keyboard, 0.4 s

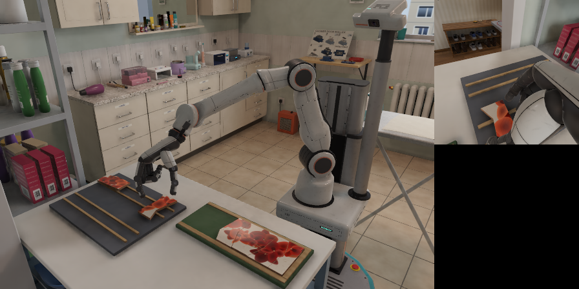R -219 601 963, 6 86 -51, -99 1 -11, 55, tips 22 11 177, 22 114 178, 9 62 105, -14 58 94, -30 55 84. Base. Camera 686, -1 41 91, 100 2 0

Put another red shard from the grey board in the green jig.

> d1 f1 w1 k1 e15 x13 thumb 0 7 0 index 0 -8 -1 middle 0 0 -2 ring 0 0 -1
